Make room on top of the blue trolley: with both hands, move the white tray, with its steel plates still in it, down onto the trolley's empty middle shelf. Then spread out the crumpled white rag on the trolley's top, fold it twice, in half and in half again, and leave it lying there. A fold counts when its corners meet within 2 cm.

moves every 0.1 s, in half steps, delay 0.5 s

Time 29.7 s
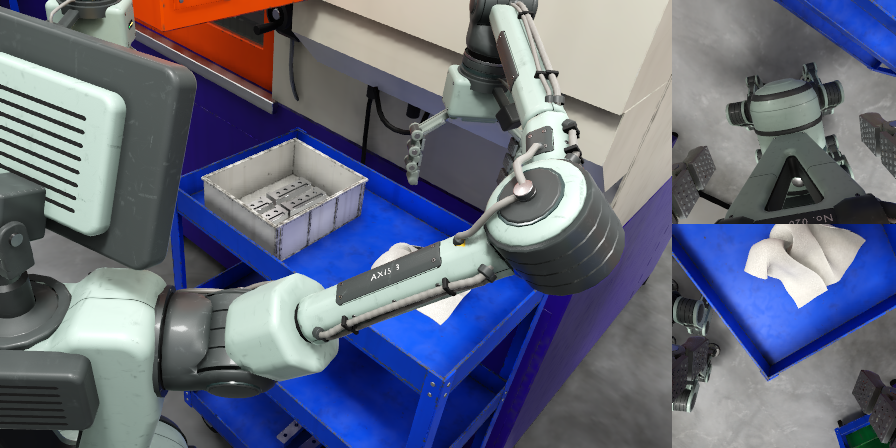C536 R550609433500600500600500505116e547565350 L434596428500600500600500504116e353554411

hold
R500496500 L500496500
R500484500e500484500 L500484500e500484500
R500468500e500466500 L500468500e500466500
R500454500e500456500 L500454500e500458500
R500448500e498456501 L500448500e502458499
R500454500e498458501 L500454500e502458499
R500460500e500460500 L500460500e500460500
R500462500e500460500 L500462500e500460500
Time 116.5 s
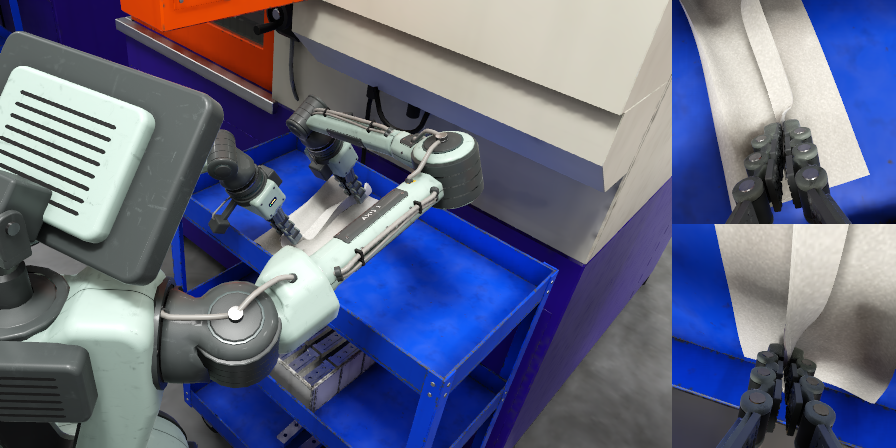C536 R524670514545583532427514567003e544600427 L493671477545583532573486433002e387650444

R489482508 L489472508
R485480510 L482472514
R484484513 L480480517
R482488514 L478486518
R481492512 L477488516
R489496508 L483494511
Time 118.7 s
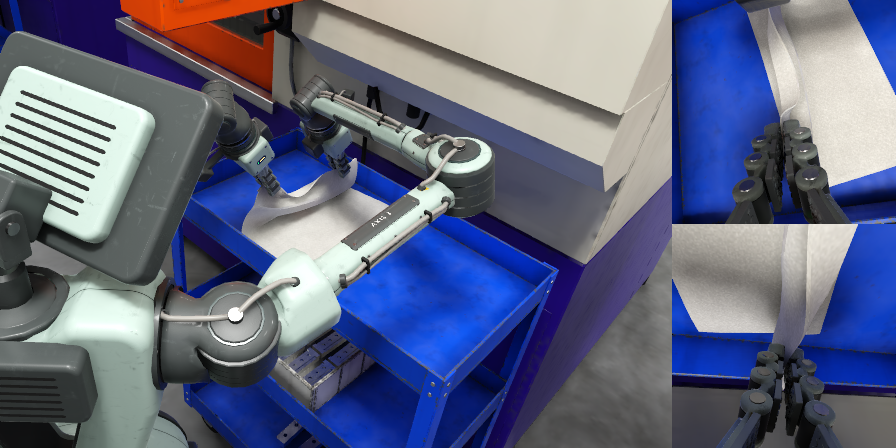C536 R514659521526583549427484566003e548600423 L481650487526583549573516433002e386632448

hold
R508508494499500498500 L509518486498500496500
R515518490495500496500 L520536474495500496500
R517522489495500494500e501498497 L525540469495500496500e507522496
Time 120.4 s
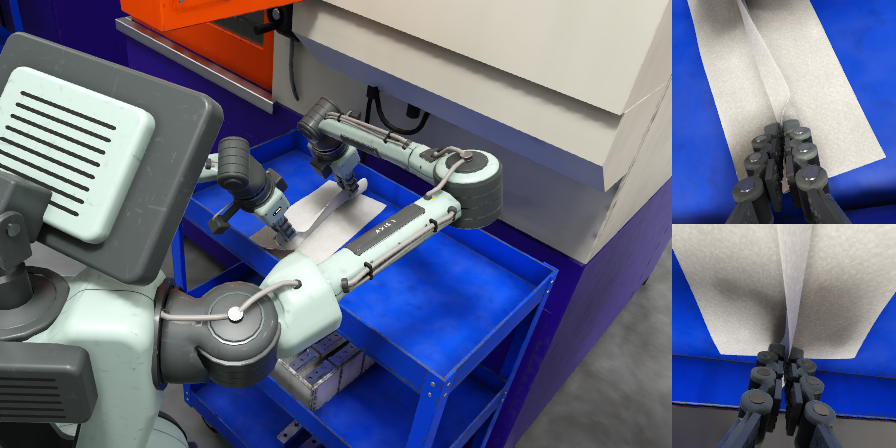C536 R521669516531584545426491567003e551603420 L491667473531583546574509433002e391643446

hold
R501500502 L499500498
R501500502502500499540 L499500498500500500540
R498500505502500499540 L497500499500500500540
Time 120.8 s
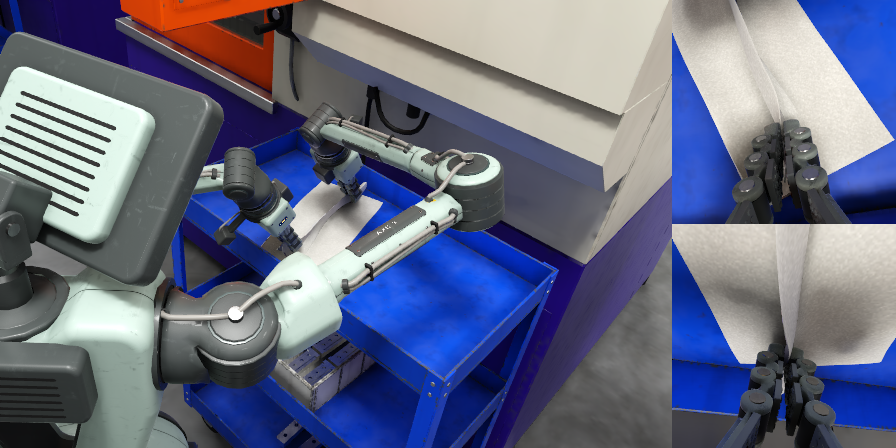C536 R522671515532584544426493567003e551603420 L494670471532584544574507433003e393645445

R494500510500500500540 L494500501498500501540
R489498513500500500540 L493498504498500501540
R487498514500500500540 L494496505500500500540
R488498511501500502536 L494494505500500500536
R489498510 L496494505
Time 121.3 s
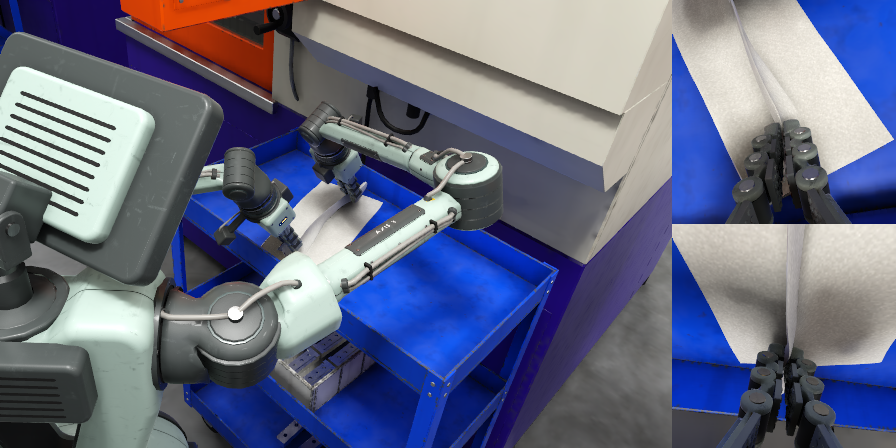C536 R522671515533584544426493567003e551603420 L494670471533583545574507433003e393645445

R494498505
hold
hold
hold
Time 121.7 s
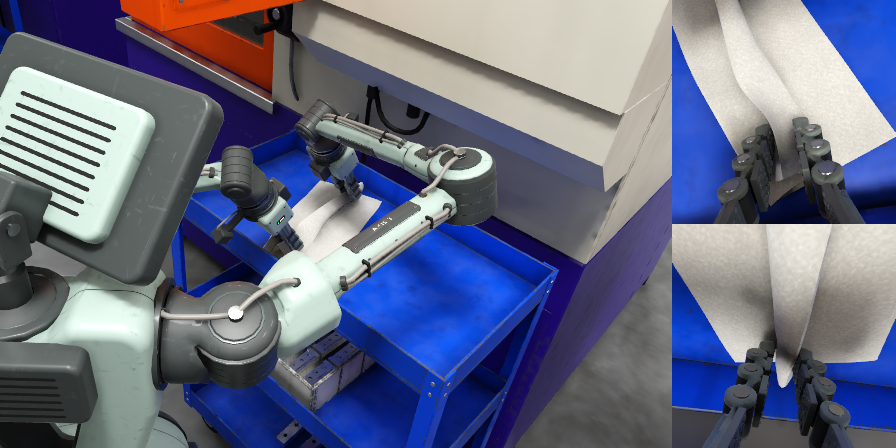C536 R520670518533584544426494567032e548603423 L492670471533584544574507433031e391645445

hold
L500500500
R497498490499494498500
R491496473497480495500 L500500500499500498500
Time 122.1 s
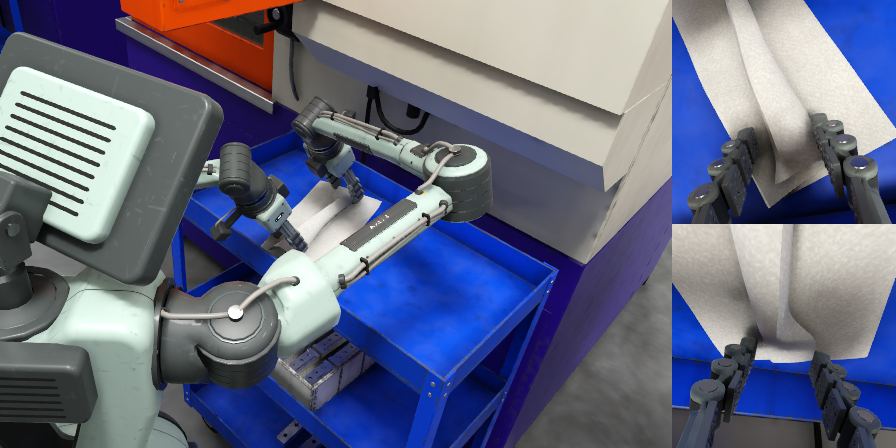C536 R519670519532584544426493567049e548603424 L492669472532584544574507433048e391644445

R487498462496472493500e523494470 L502500499495500496500
R484502461494468492500 L502502499495500494500
R486506469495474494488 L502504499495500494488
R493512483498486496500 L505504497495500496500
R499510494499494498472 L510504497496500497472
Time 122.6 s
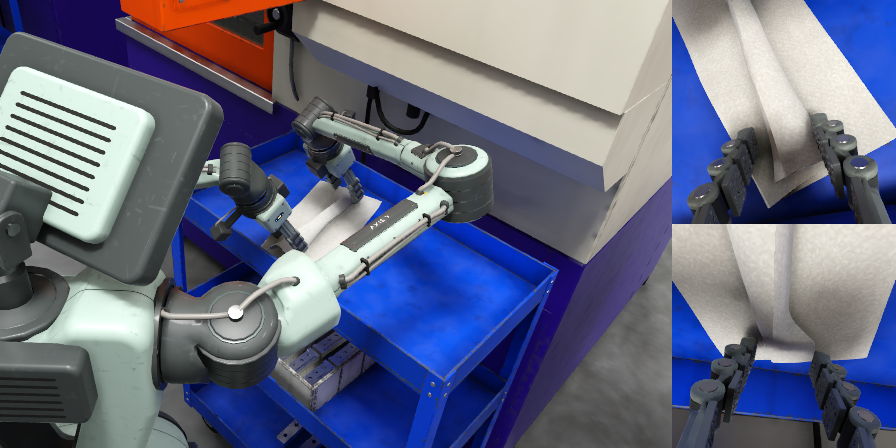C536 R518670517531584545424494564049e550603421 L492669472532584544574507433048e391644445

R501506497497498499500 L513504495495500496500
R504502498496500497460 L514504493495500494465
R504500498498500496470 L514504493494500492500
R504500498498500496500 L512502494495500494500
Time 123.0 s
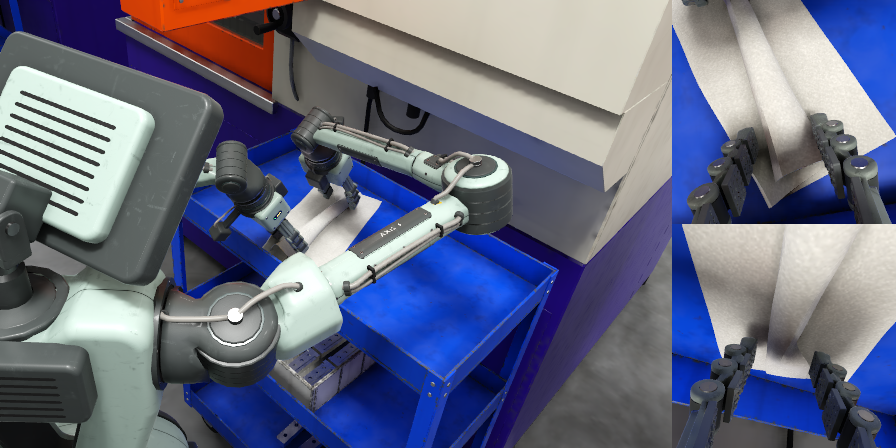C536 R515670510526584548413500548049e553603417 L492670471536584541574502433048e390646445

L507500496495500496500
R503500501 L504500500498500496500
hold
R505496497499500498500 L500498500499500498500
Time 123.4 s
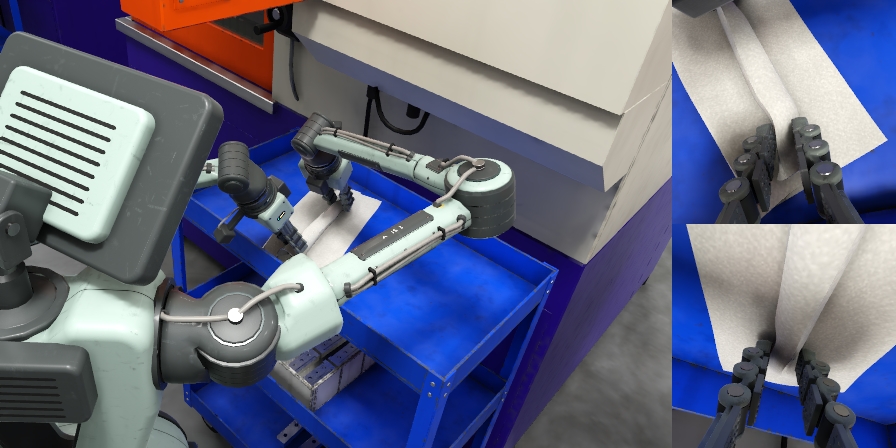C536 R516672509526584548411502546017e554603416 L495670470539584538574497433010e391647444

R510490497497500495500 L499494498495500496500
R512488496497500495500 L499494498495500494500
R510490497497500495500 L499496498495500496500
R507494496 L501496497
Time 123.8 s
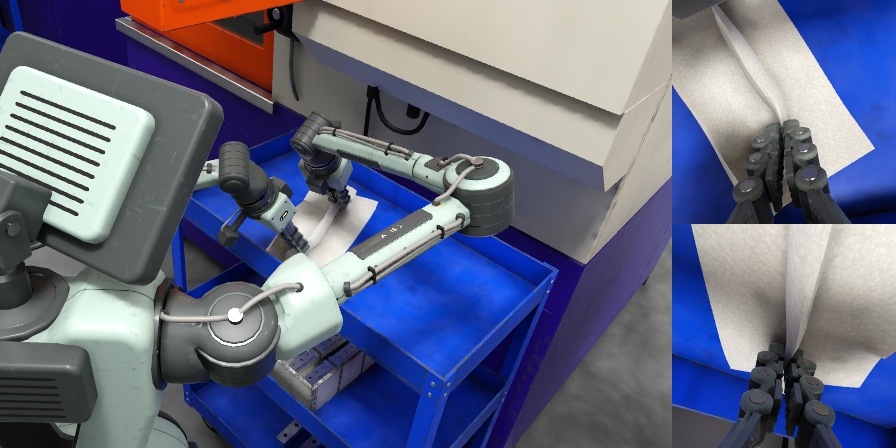C536 R516672509528584547411504546003e553603417 L497671470542584535574492433002e392649444

hold
hold
hold
hold
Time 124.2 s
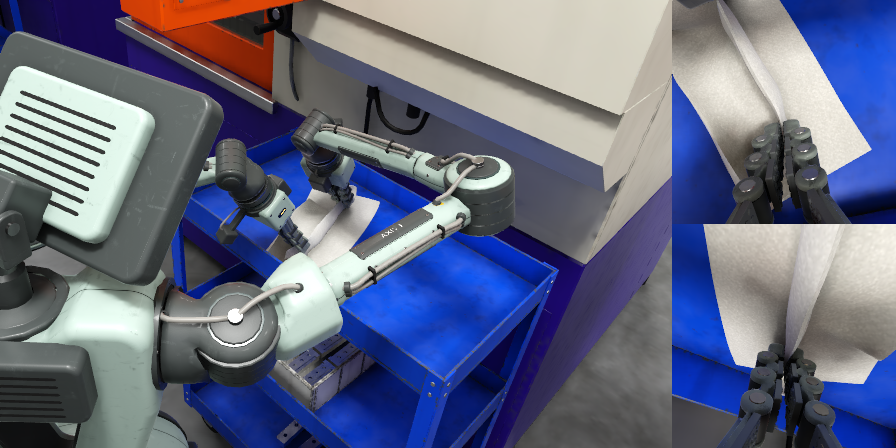C536 R518670508530584546411507546003e554602416 L497670469544583534573488433002e391650444

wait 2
R500496504501502502500 L498500496
R498494510502504504500 L494498492501500502500
R497492511503504505500 L493496490502500504500
R498488513505504506500 L493496490502502504500
R497486515505504506500 L493496490503502505500
R496486518505504506500 L492496489e496488505
